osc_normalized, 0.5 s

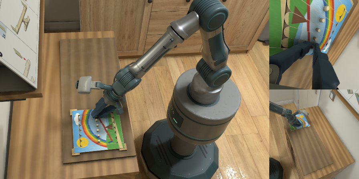R 607 30 38, 52 -6 -86, 85 -9 52, 12. Camera 800 729 1143, -28 -55 -78, -94 34 10

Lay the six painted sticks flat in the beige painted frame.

[-0.003, 0.001, 0.030, 0.000, 0.000, 0.000, 0.70]
